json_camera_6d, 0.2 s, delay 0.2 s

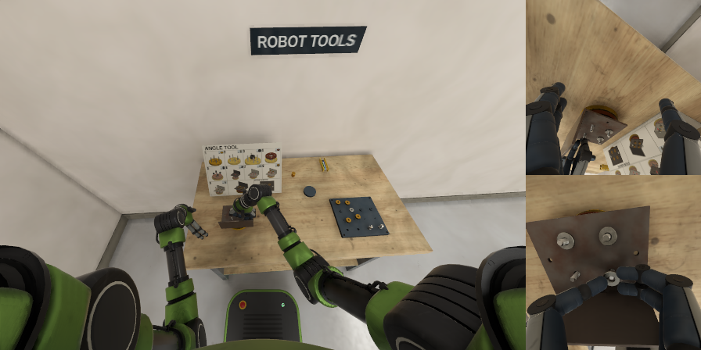R -98 211 877, -7 62 78, 100 1 9, 11, tips 0 -16 129, 12 12 130, -12 12 131. L -305 223 829, 22 49 84, -50 -68 53, 126, tips 0 75 145, 12 -74 147, -12 -74 147. Base. Head 0 52. Camera 887, 0 -62 -78
{"right": {"position": [-0.098, 0.211, 0.877], "rotation": [-0.049, -0.784, 0.619, 0.996, 0.006, 0.086], "gripper": 0.011, "thumb": [0.000, -0.016, 0.129], "index": [0.012, 0.012, 0.130], "middle": [-0.012, 0.012, 0.131]}, "left": {"position": [-0.305, 0.223, 0.829], "rotation": [-0.835, 0.542, -0.097, -0.503, -0.679, 0.534], "gripper": 0.126, "thumb": [0.000, 0.075, 0.145], "index": [0.012, -0.074, 0.147], "middle": [-0.012, -0.074, 0.147]}, "base": [0.000, 0.000, 0.000], "head": [0.001, 0.901]}

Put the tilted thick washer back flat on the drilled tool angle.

{"right": {"position": [-0.098, 0.213, 0.880], "rotation": [-0.048, -0.784, 0.619, 0.996, 0.007, 0.086], "gripper": 0.008, "thumb": [0.000, -0.015, 0.128], "index": [0.012, 0.010, 0.128], "middle": [-0.012, 0.011, 0.131]}, "left": {"position": [-0.305, 0.223, 0.829], "rotation": [-0.835, 0.542, -0.097, -0.503, -0.679, 0.534], "gripper": 0.126, "thumb": [0.000, 0.075, 0.145], "index": [0.012, -0.074, 0.147], "middle": [-0.012, -0.074, 0.147]}, "base": [0.000, 0.000, 0.000], "head": [-0.001, 0.901]}
